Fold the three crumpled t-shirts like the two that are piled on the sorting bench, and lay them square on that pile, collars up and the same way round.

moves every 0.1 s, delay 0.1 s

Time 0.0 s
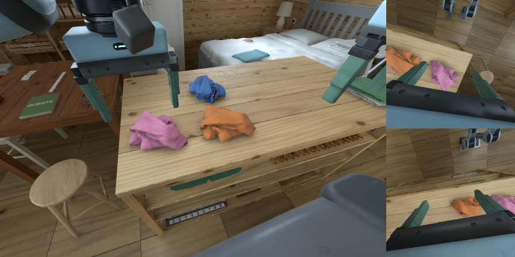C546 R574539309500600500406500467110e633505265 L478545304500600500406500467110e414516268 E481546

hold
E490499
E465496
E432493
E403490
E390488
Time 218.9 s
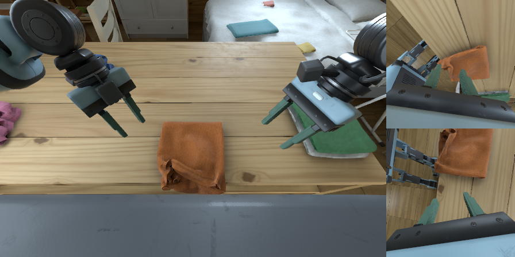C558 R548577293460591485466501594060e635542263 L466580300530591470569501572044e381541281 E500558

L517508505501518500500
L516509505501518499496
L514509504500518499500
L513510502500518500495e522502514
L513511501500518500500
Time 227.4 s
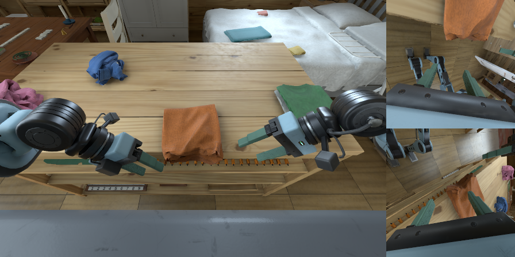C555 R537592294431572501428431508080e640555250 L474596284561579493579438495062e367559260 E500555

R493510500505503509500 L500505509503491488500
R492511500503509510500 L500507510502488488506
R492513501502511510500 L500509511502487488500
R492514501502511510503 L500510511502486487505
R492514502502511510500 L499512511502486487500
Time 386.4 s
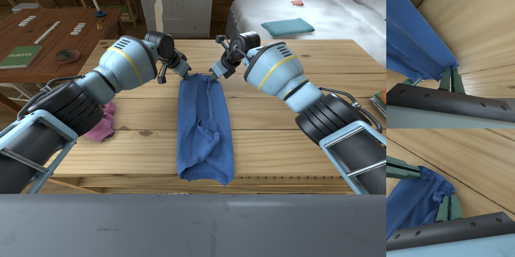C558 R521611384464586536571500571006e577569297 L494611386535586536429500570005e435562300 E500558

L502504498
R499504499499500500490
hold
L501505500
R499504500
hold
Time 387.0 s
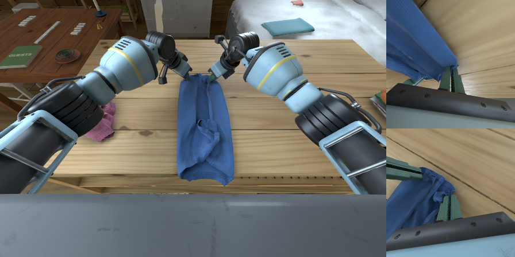C558 R520611384464586535571500571005e577569297 L495611386535586536429499570005e435563300 E500558

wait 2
R500501499500499500500 L501500499499501500500
R500496497 L501495497
R501490495500498499500 L500489496500502501500
R501483493500497499500 L498482494501503501495
R501478491501496499500 L498477490501504501500
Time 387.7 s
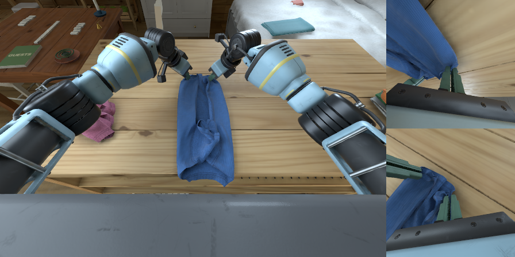C558 R520607382464587535568499573005e579568297 L495606384536586535431499572004e432561300 E500558

R503475488501495499500 L497476487501505501500
R503473485501493499500 L497474483501507501500
R502472482501491499500 L496472480501509501500
R501472477501490498500 L497472477501510501500
R502473473501490498500 L498473474501511502500
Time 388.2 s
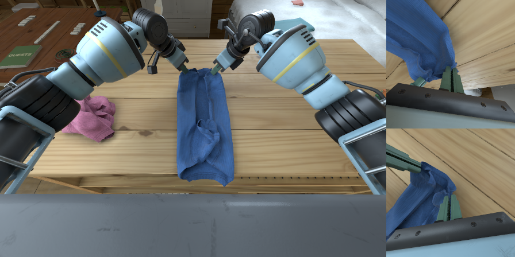C558 R521592373462587532558495581005e588564296 L493592374538586533441496581003e421558300 E500558

R503476470501489498500 L500476471501512502500e480490497
R504479468502487498500 L501478469502512502500
R504482468502487498500 L501480467502513503500
R503484468502487498500 L501481465502514503500
R502486467501486498500 L501485464502514502500
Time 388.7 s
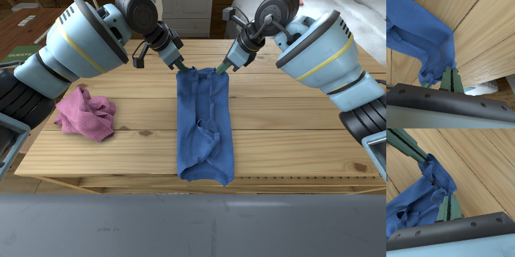C558 R523581356459587527539490592005e598562292 L493580357541587527462490592003e411554298 E500558

R502488466502485497500 L501488463501514502500
R500489465502485497500 L501490463501515503500
R499491465502485497500 L501490463502515503500
R499495464502485497500 L501493463502515503500e489496496
R499498463502485497500 L501496463502515503500
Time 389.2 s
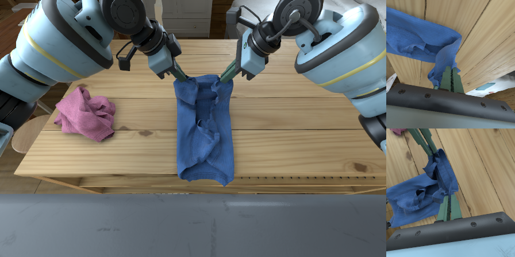C558 R523576337457588520512484598005e605561289 L494575337543588519488484598003e405553295 E500558

R500500463502485497500 L501499463502516503500
R500502463502485498500 L500502463502516503500
R501504462502485498500 L500505462502515503500
R501505462502485497500 L501506462502515502500
R500509463502485497500 L502509463502515502500
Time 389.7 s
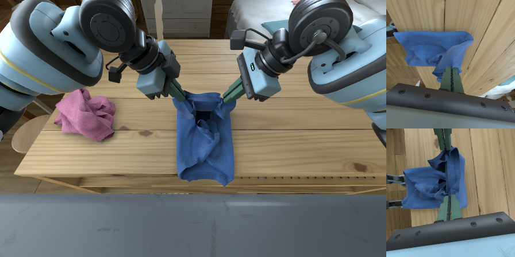C558 R524577317457590512484479596005e611563284 L494576317543590511517480597003e400554293 E500558

R500512464501485497500 L502512465502514503500e497503498
R501515467501486497500 L502516465502514503500
R501517469502486497500 L501518465502514503500
R500520469502487498500 L501521467501513502500
R500523469502489498500 L501523469501512502500
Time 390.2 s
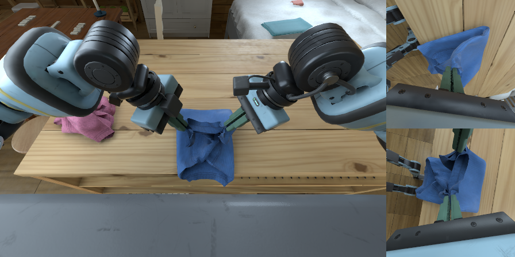C558 R524585299460591505458477588005e614567280 L494585298540591504542478588003e399558292 E500558

R500525472502490498500 L501525473502510502500
R499527476501490498500 L501527475502510502500
R499527481501491499500 L501527479501509501500
R500526486501493499500 L501525483500506501500
R501522490501495499500 L500522487500504501500
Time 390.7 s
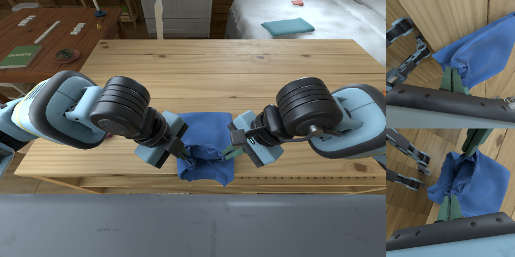C558 R524599287462592501444476579005e617574275 L495598286538592500556477580003e399566289 E500558

R502519492500496499500 L500519491501504501500
R502515495 L500514495
R501511496500498500500 L499511496500502500500
L499506498
R500502499
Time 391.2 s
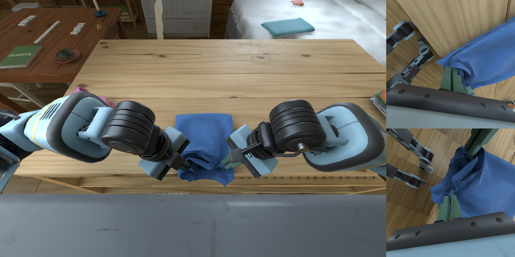C558 R524606284462593499440476577005e618577271 L495605283538593499560477577003e399570287 E500558

hold
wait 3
R500500499499501499500 L500500499499498501500
R501500498498502499500 L499499498498496501500
R501501498497503500500 L499500497496493500500
R501501497497503500500 L499500497494490500500
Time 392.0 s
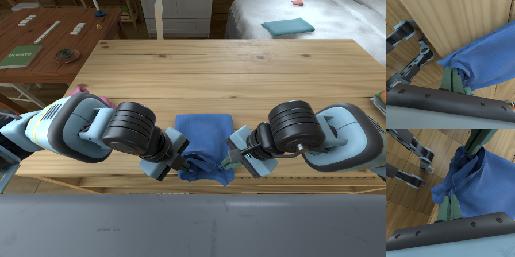C558 R525606284463593499442478578005e618577271 L495605282537593499557479580003e399571287 E500558

R500500497496503500500 L499500497494489501500
R501500496496504500500 L499500497494490501500e499499500
R501501496496504499500 L499500497494490500500
R501501496496504499500 L498500498494489500500
R500501497496504500500 L498500497493489501500
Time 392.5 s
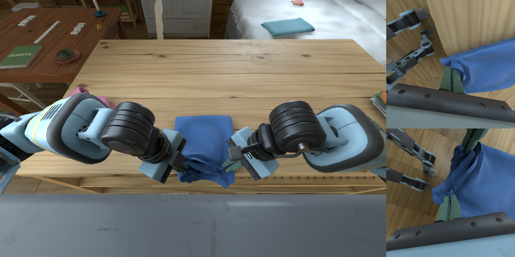C558 R525607282463593495447484583005e618578271 L494606281537593495540489591003e398571286 E500558

R501501497496504500500 L499500497493490501500
R501500497496504500500 L499500497494490501500
R502500496496503499500 L498500497494490501500
R501500497497503499500 L498500498495492500500
R501500498498502500500 L499500499497494500500
